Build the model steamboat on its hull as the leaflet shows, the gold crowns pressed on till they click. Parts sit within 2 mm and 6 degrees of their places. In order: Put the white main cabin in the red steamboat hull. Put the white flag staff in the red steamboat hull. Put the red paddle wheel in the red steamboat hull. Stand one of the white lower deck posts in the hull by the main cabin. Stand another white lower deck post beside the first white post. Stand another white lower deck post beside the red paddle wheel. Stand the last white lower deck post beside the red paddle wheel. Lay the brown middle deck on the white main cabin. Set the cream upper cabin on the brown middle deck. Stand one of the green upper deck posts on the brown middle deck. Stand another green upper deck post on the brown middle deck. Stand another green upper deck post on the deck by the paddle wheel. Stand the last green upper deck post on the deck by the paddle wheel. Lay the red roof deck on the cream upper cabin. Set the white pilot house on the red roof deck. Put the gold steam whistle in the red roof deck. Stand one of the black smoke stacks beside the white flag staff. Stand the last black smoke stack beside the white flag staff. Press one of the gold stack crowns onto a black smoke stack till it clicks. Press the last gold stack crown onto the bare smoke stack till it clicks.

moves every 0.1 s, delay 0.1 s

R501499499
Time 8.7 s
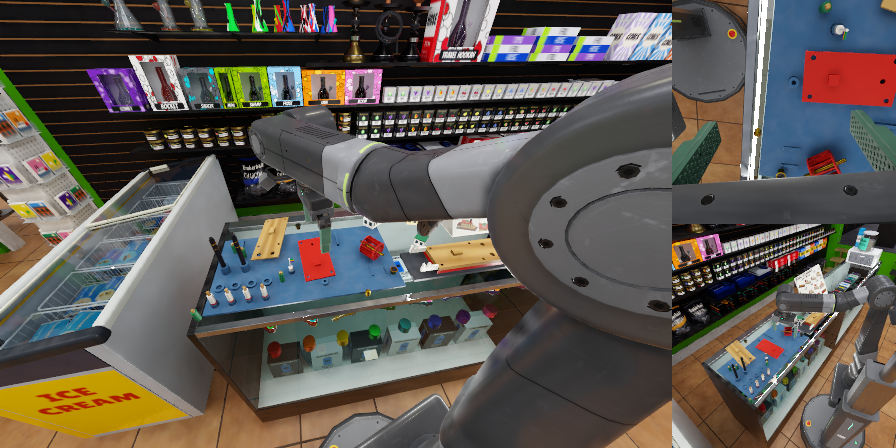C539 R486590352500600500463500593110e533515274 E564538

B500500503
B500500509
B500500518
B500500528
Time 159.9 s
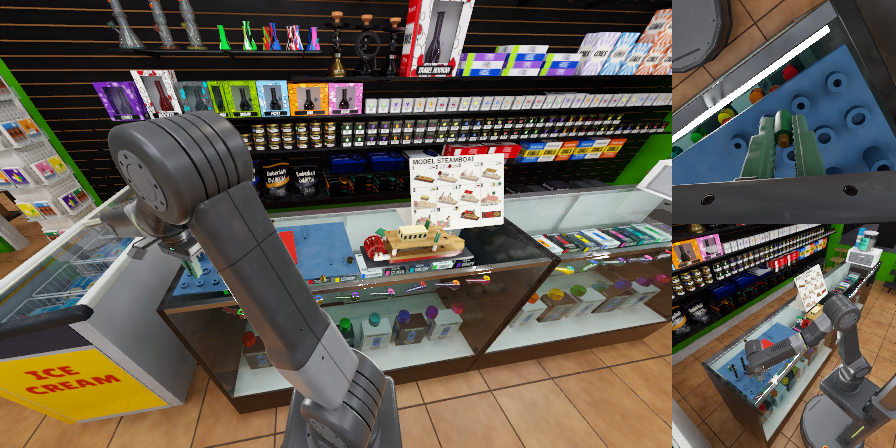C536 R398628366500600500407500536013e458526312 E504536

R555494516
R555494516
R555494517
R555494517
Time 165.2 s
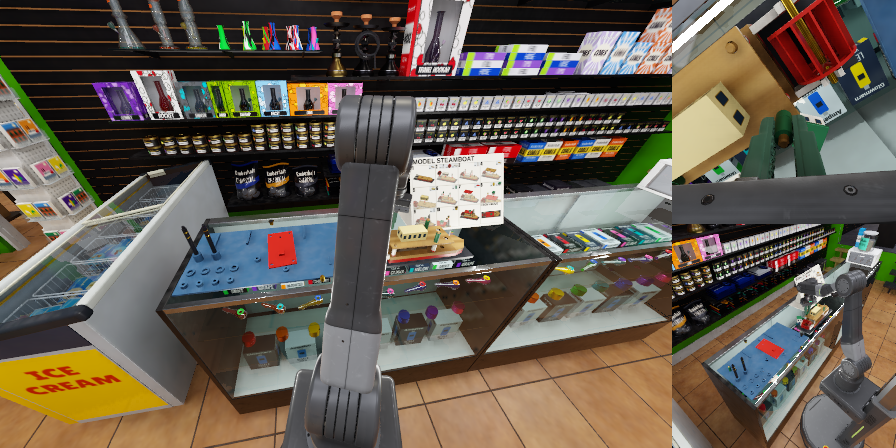C536 R544621410501600501407500536013e511523332 E504536

hold
hold
R500497499501500500500
R500495499
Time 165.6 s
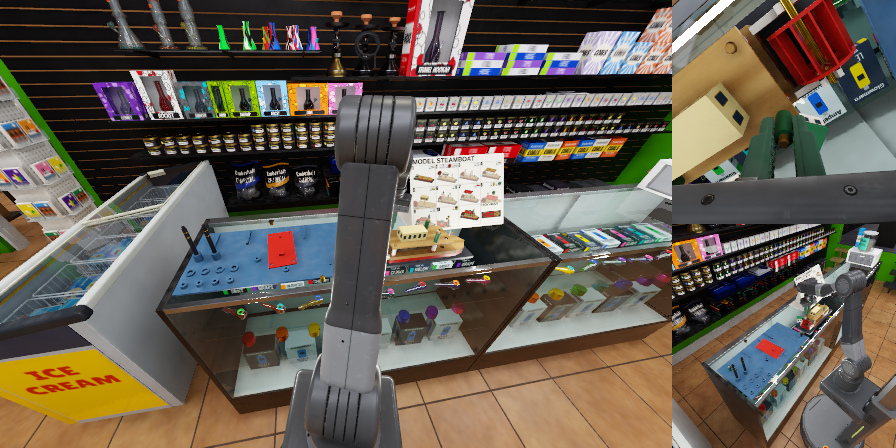C536 R544621410501600501407500536013e511523332 E504536

R501497499
R501501500
R500502500
R499501500
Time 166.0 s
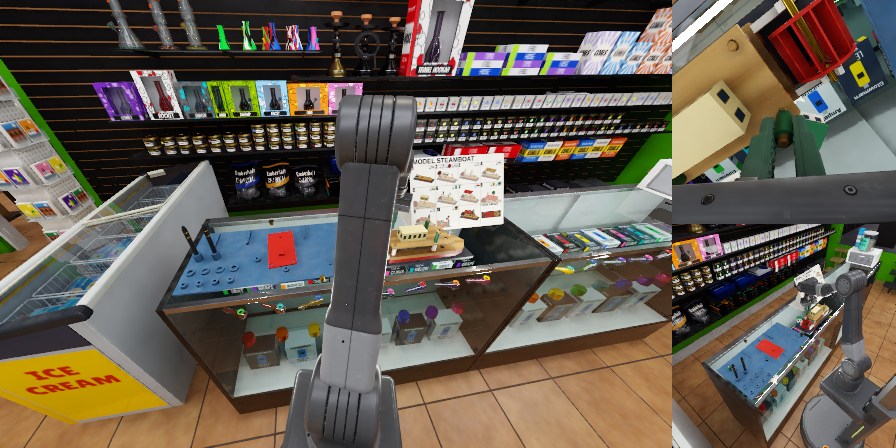C536 R545620411501600502407500536013e511523332 E504536

R498500499
R498499499
R498499498
R498499497
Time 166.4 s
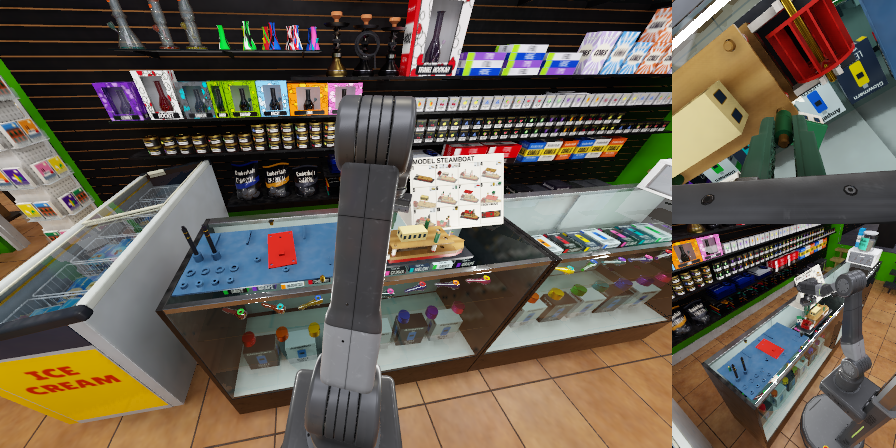C536 R544620411501600502407500536013e511523332 E504536

R499500497
R500500497
R501500497
R502499498
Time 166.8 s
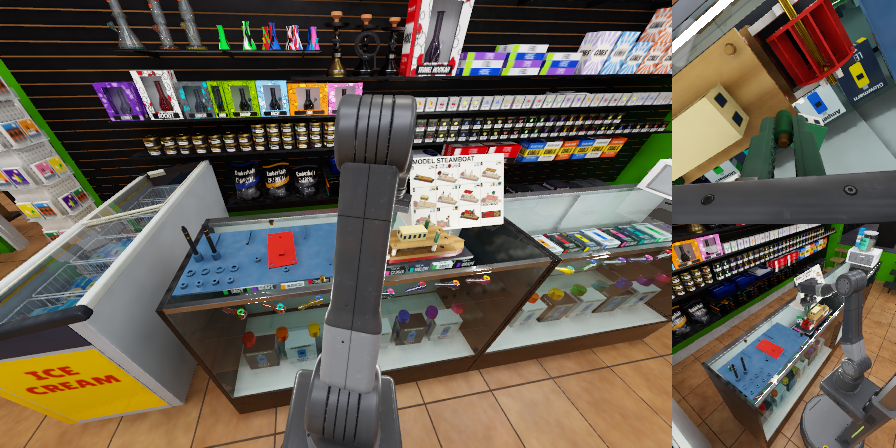C536 R544621410501600502407500536013e510523332 E504536

R502499499
R502500500
R501500501
R500499501
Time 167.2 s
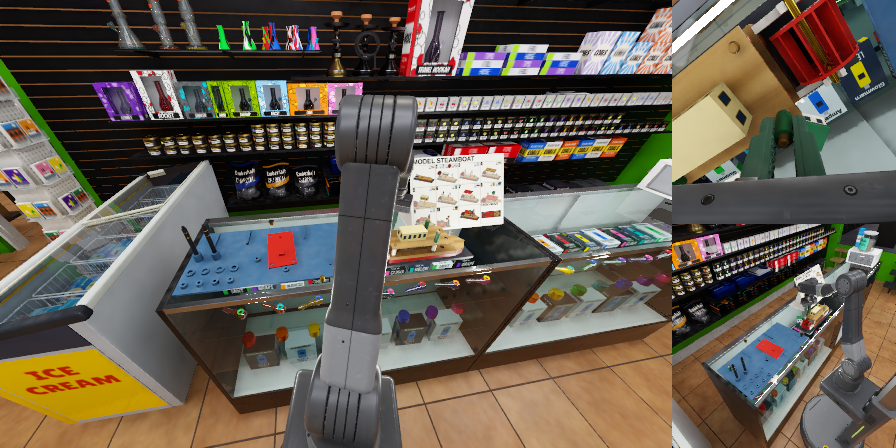C536 R545621410501600502407500536013e511523332 E504536

R499500501
R498500501
R498500499
R498501497
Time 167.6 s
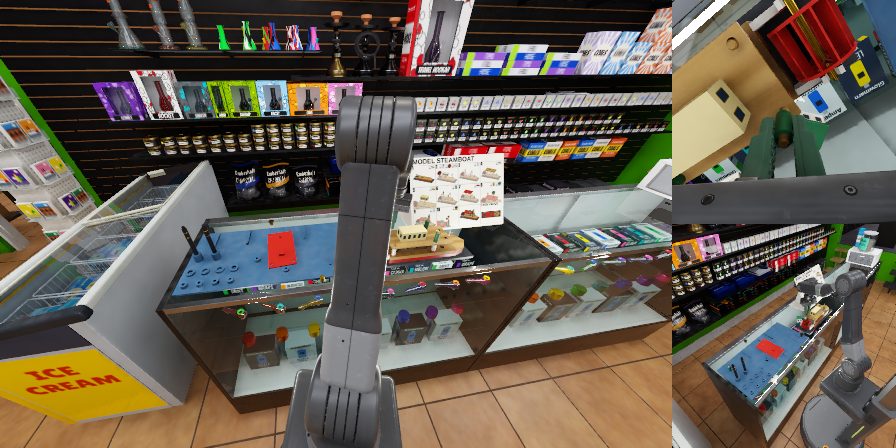C536 R545621411501600502407500536013e511524333 E504536

R499503497
R499505498
hold
R500501499
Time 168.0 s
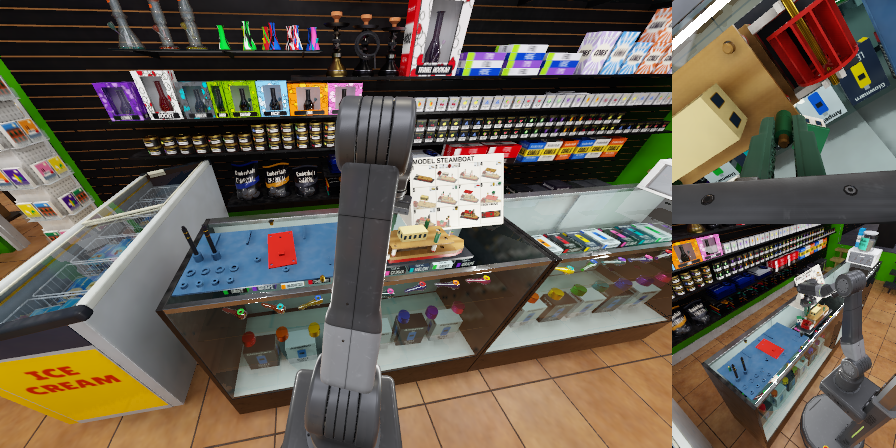C536 R544623410501600502407500536013e511524333 E504536

hold
hold
R499499499500500500514
R499499499500500500509
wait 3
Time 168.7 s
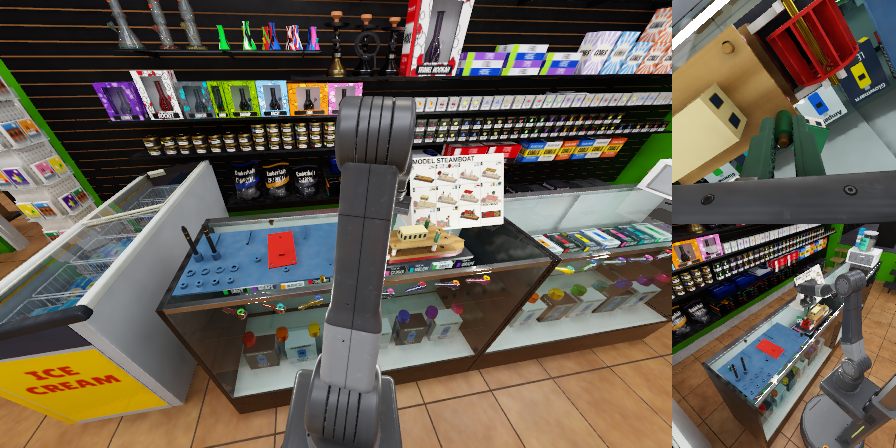C536 R544623410501600502407500536017e511524333 E504536

hold
hold
hold
R500488499
R499478499
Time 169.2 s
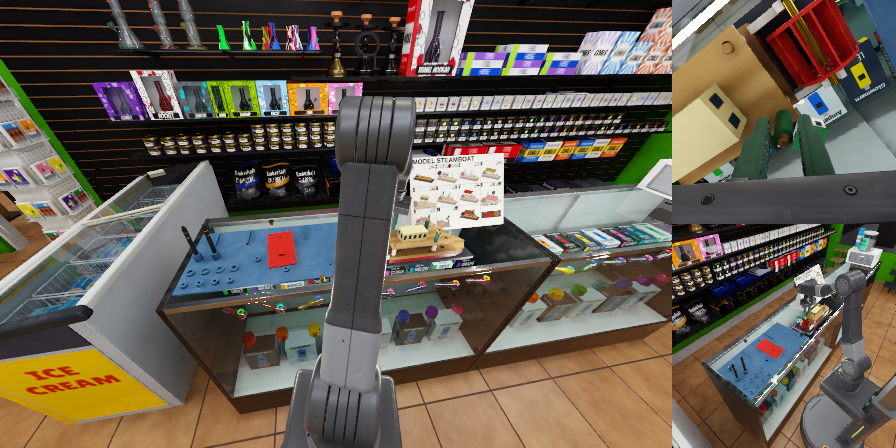C536 R544623410501600502407500536022e511524333 E504536

R495476498
R489481499
R477488500
R465495500500501500508
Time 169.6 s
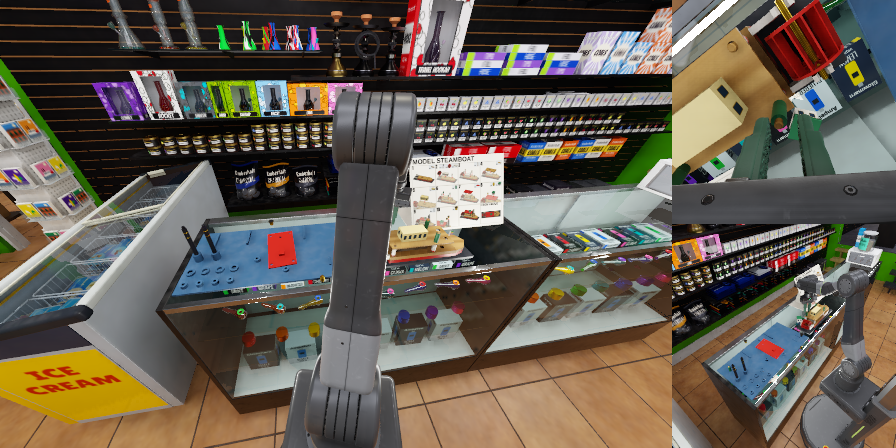C536 R542614411501600502407500536022e509522329 E504536

R453500501
R446502501500500500500
R444504501
R444504501
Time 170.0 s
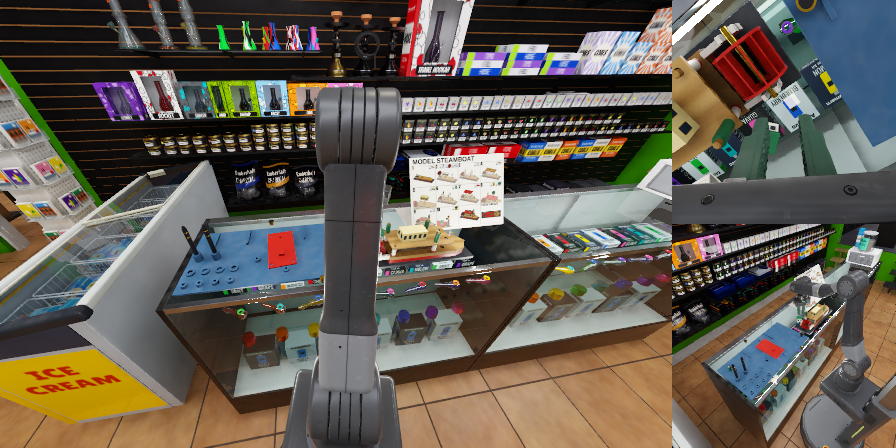C536 R524614411501600502407500537030e503521327 E504536

R444504501
R444504501
R444504501
R444504501
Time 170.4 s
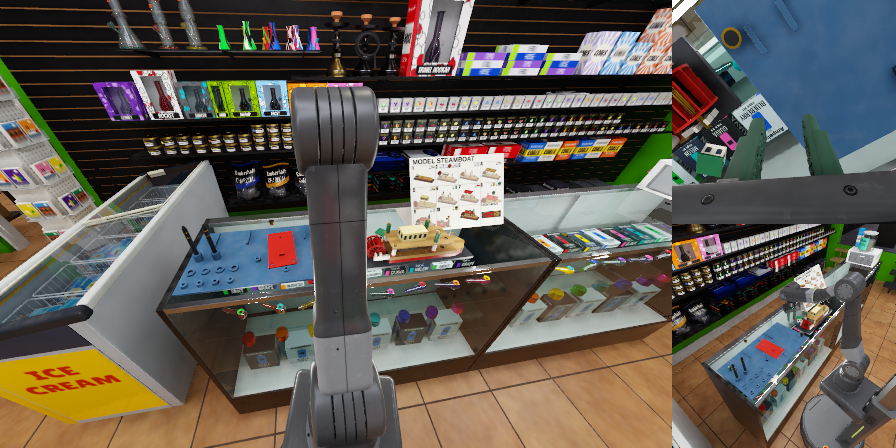C536 R500616412501600502407501537030e495521326 E504536

R445504501
R445503502
R444503502
R444504501499500501500
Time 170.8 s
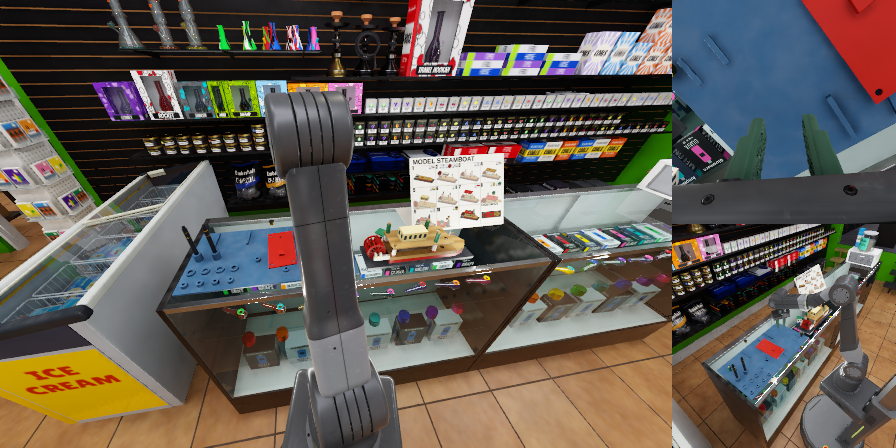C536 R476617414501600502407501537030e487522328 E504536

R445504501
R445504501
R445503501
R445503501
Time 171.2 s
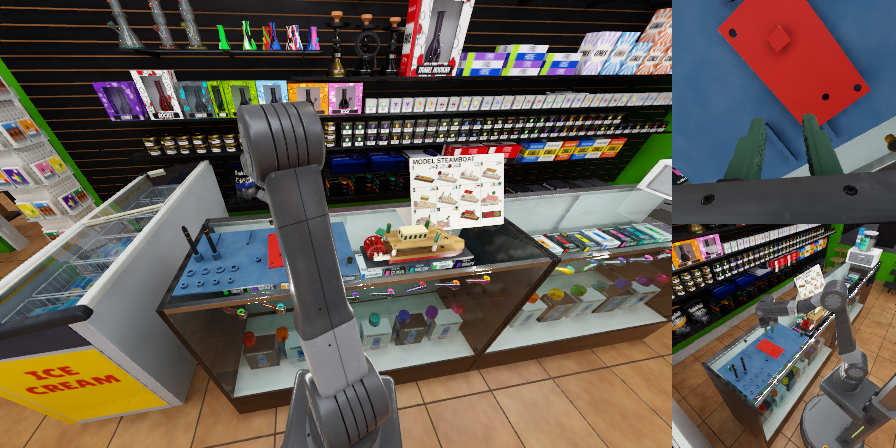C536 R452619415501600501407501537030e477526332 E504536

R445504501
R445504501
R445503501
R445503501
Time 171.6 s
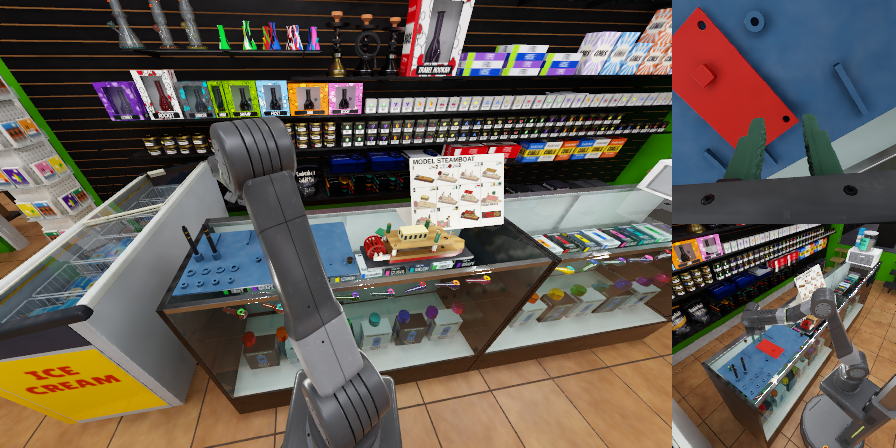C536 R428621416501600501407501537030e466532336 E504536

R446504501
R446504501
R445504502
R446504501
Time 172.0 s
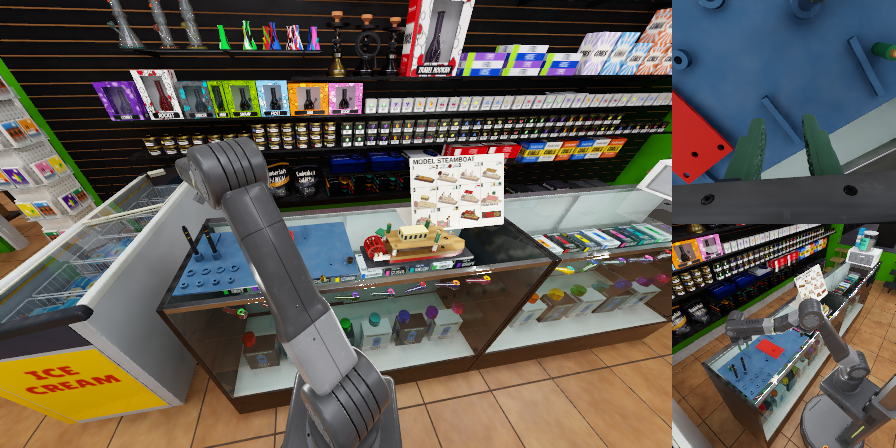C536 R405623417501600501407501537030e452541341 E504536

R450504501
R456505501
R468508500
R480510499
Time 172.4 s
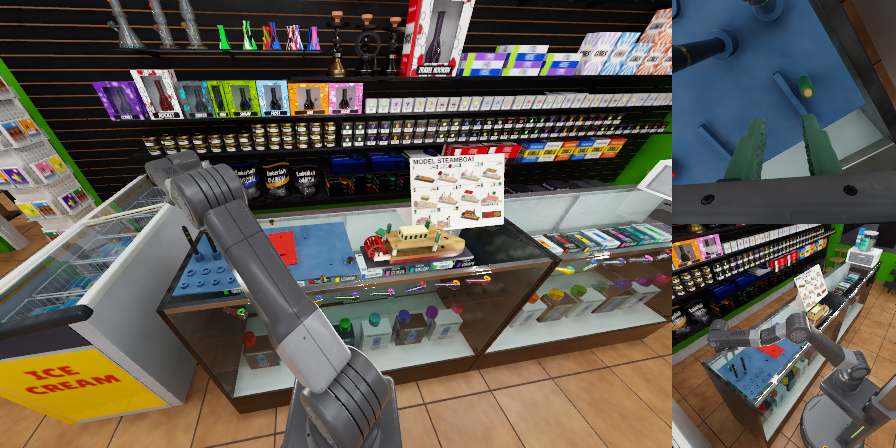C536 R383625418501600501407501537030e439555345 E504536

R492506499
hold
hold
hold
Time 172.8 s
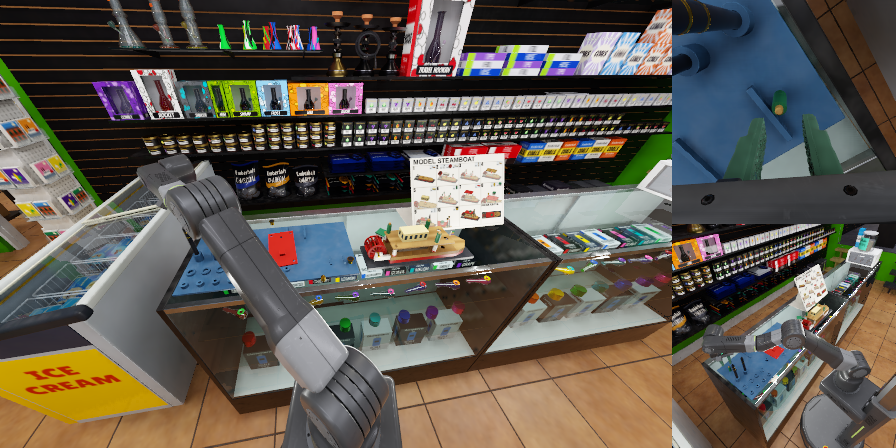C536 R377628418501600501407500537030e435559345 E504536

hold
hold
R502498499
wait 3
R502508496499499500500
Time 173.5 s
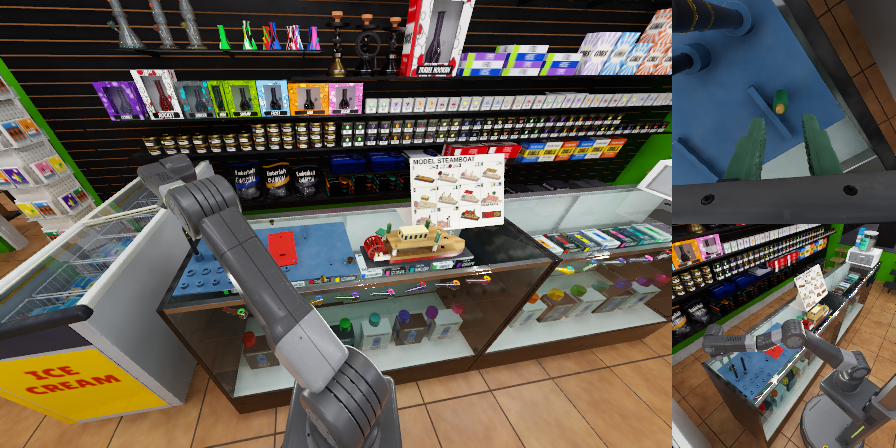C536 R378628418500600501407500537030e435559345 E504536

R503517494
R503522496
R501522498500500501500
R501519499
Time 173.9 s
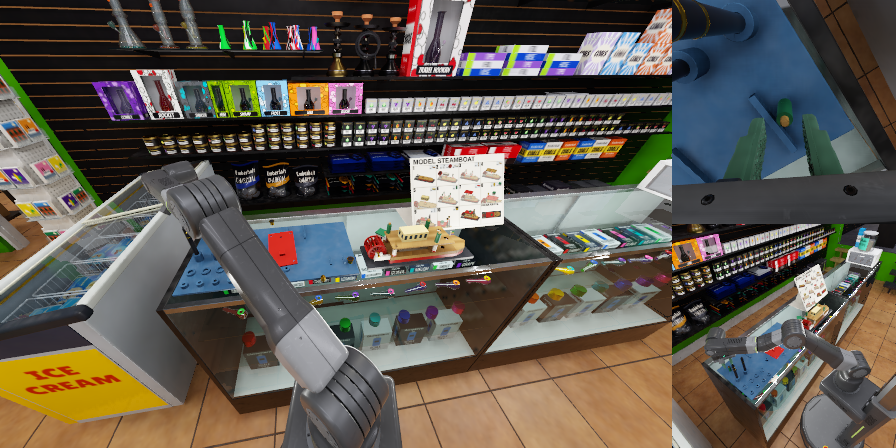C536 R378634417501600500407501536030e435559346 E504536

R501514499
R501506498
hold
hold
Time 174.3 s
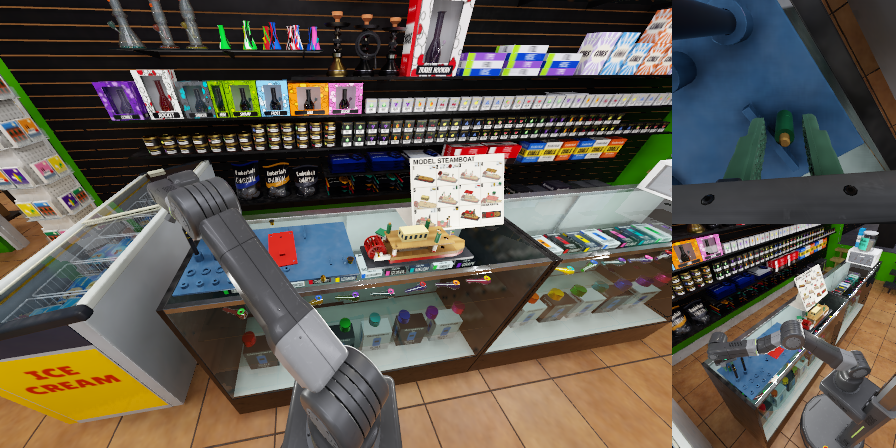C536 R378641417500600500407500536030e435560346 E504536

R501499499500500500476
hold
hold
hold
hold
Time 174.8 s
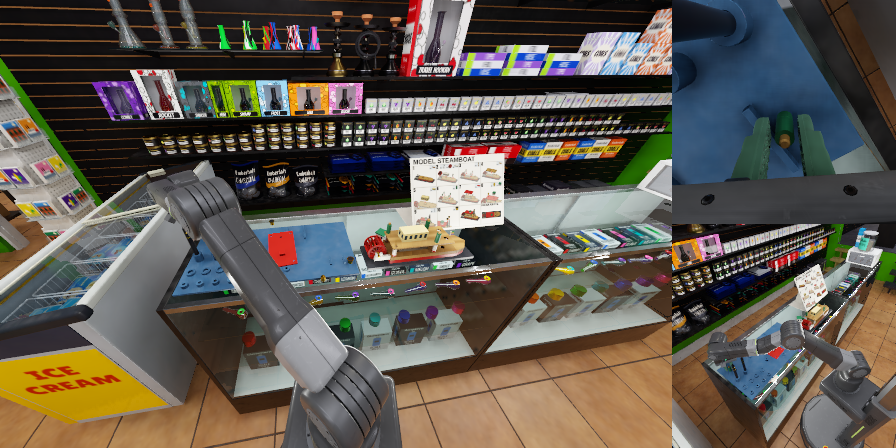C536 R378641416500600499407500536014e435560346 E504536

hold
R501498499
R501494499
R501490499
R501487499
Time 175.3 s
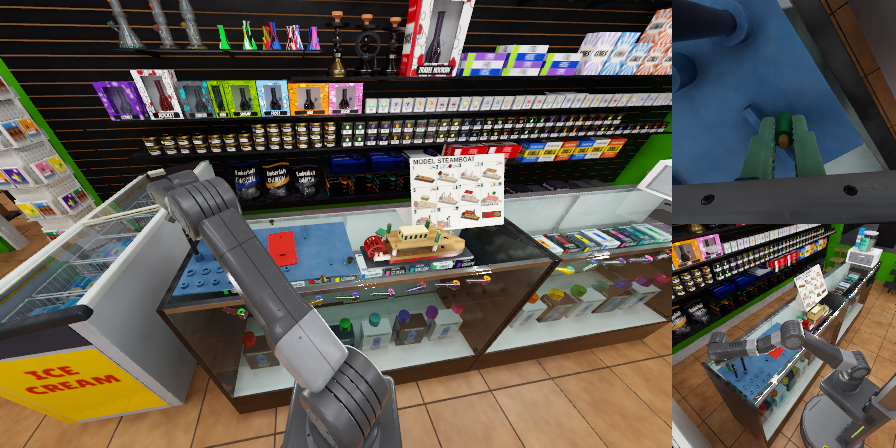C536 R378640416500600499407500536013e435560346 E504536

R501488499
R501492499
R501496499
hold
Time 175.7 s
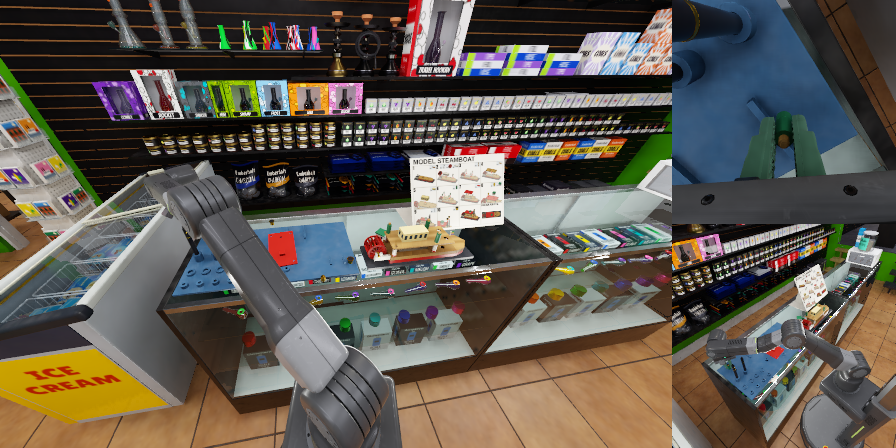C536 R378636417500600499407500536013e435559346 E504536

hold
R510493498
R521487496
R536485494
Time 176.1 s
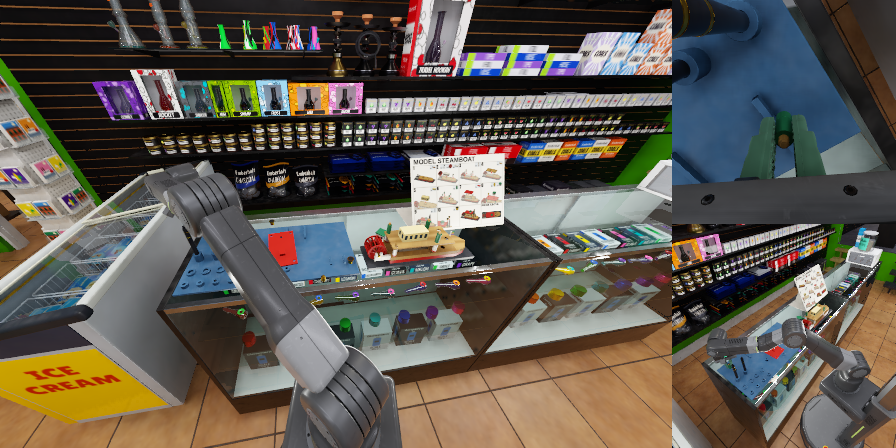C536 R381634416500600500407500536013e436558345 E504536

R547489492
R554491491
R557492491
R558492491
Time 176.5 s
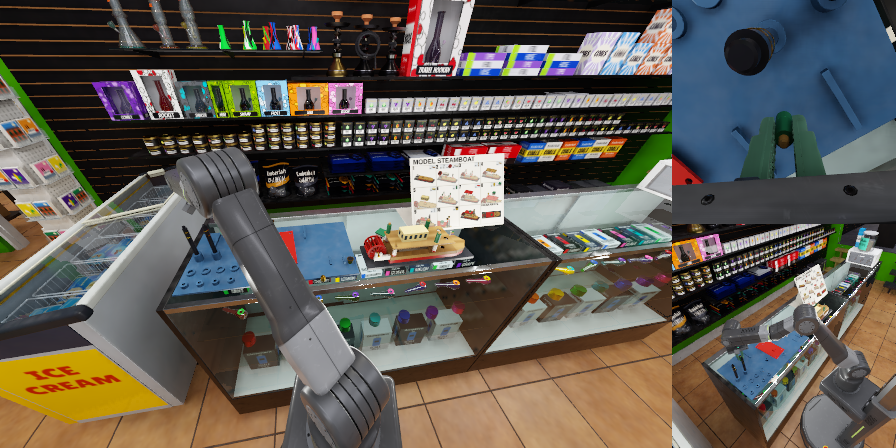C536 R400630413499600500407500536013e448544341 E504536

R558492491
R558492491
R557492491
R557492491
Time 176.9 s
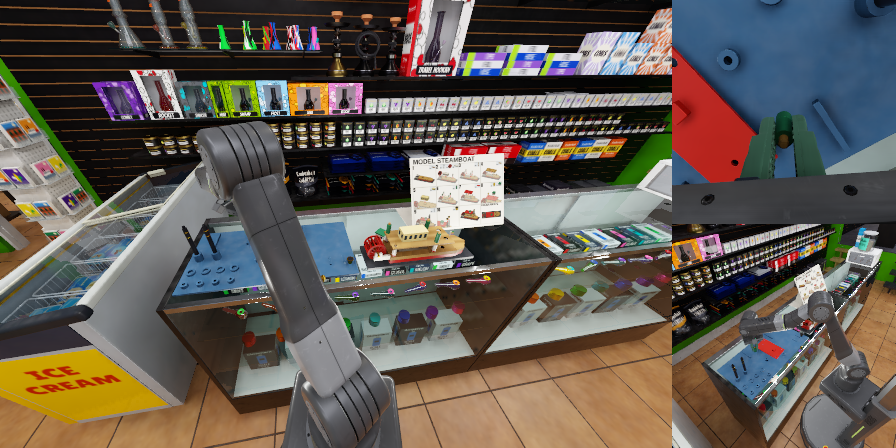C536 R425627410499600500407500536013e463533335 E504536

R557492491
R558492491
R558491491
R558491491
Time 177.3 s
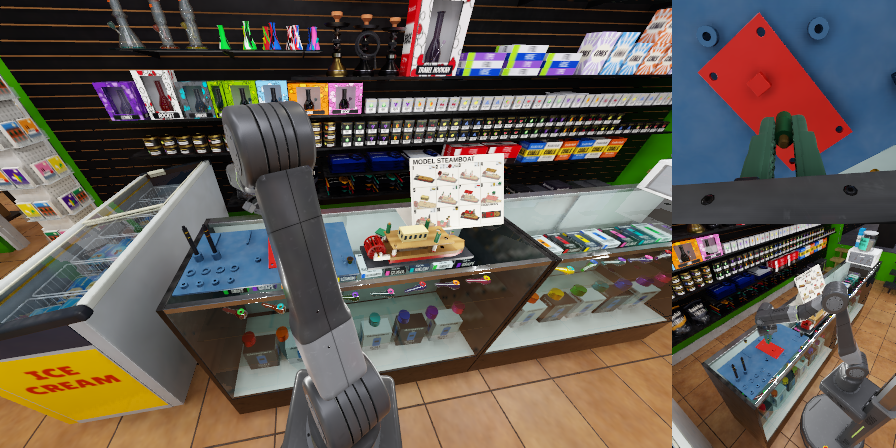C536 R449624406499600500407500536013e475525329 E504536

R557492491
R557493491
R557492492500501499500
R558492492
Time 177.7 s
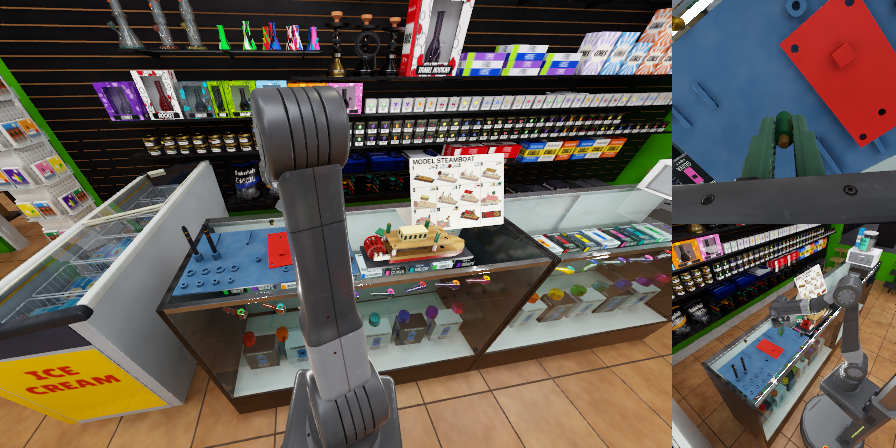C536 R473621403499600500407499536013e487520323 E504536

R558492491
R557492491
R557492491
R557493492
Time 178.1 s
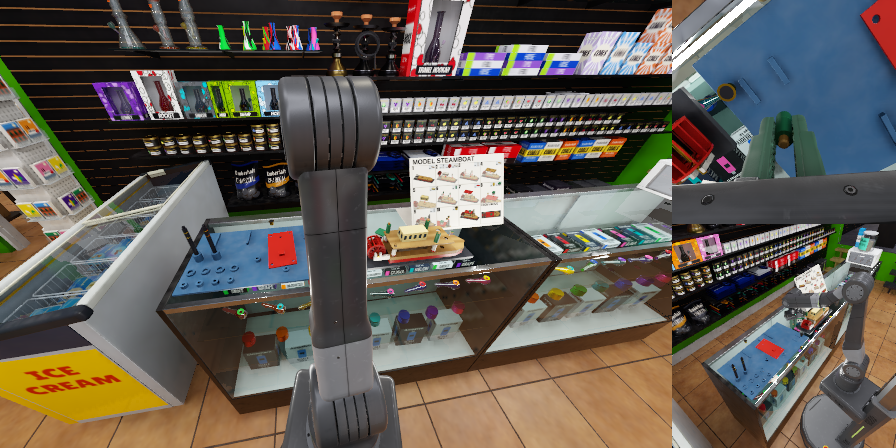C536 R497618399499600500407500537013e495518318 E504536

R557493492
R557492492
R557492492
R556493492
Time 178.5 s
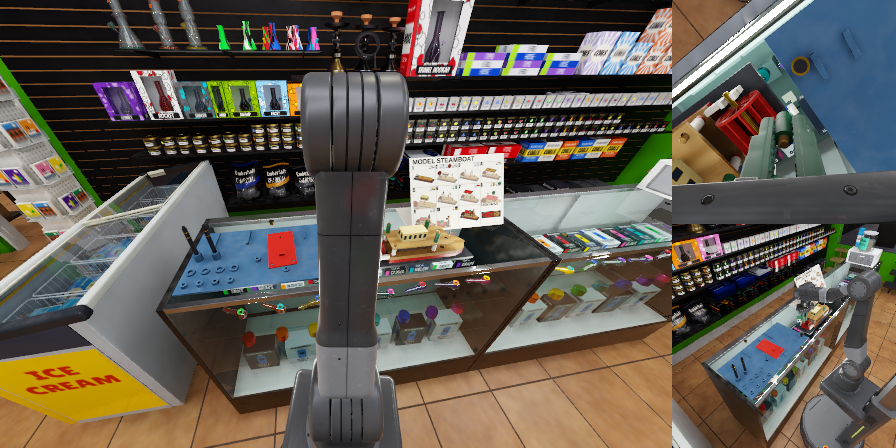C536 R521615396499600500407500537013e501517315 E504536

R554494492
R547496493
R538500495
R523507497
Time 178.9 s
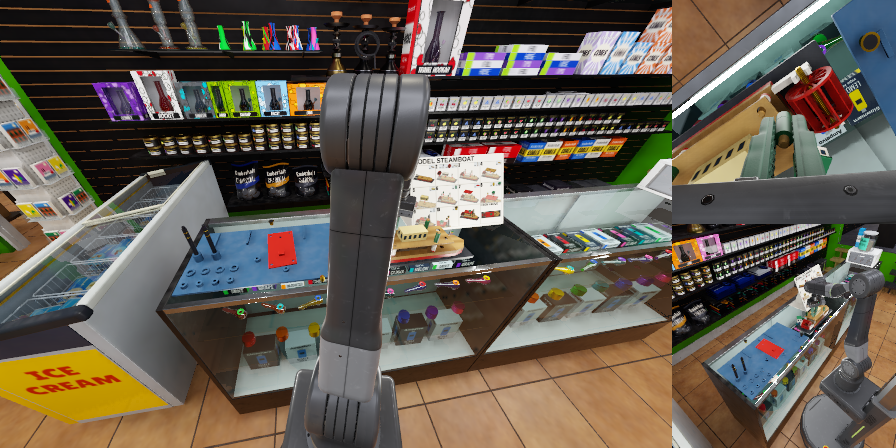C536 R542613393500600500407500537013e507517315 E504536

R511512499
R503509499
hold
hold
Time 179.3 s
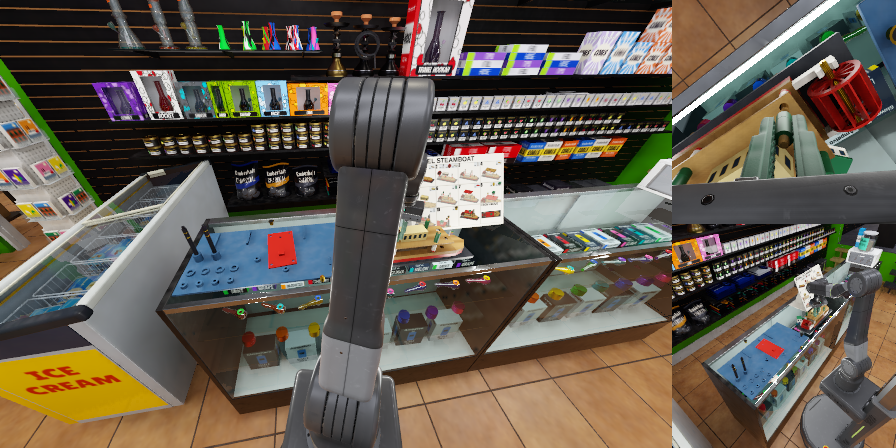C536 R547617392500600500407500537013e510518318 E504536

hold
hold
hold
R498500500
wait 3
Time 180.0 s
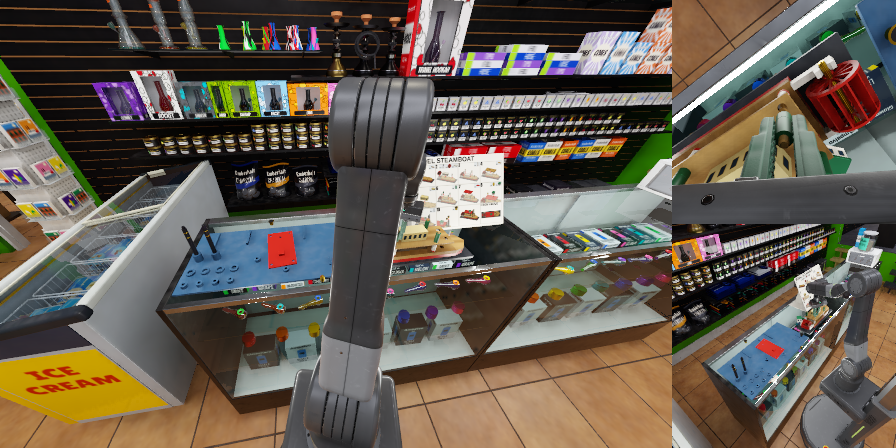C536 R547617392500600500407500537013e509518318 E504536

R499504499501500500500
R499509498
R500509498
R500506499
R500506499
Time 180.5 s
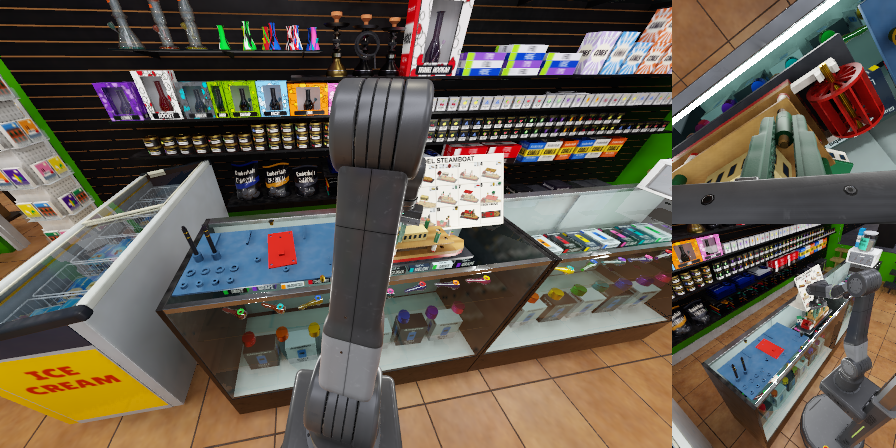C536 R547620392500600500407500537013e510518319 E504536

R499507499
R500505499
hold
hold
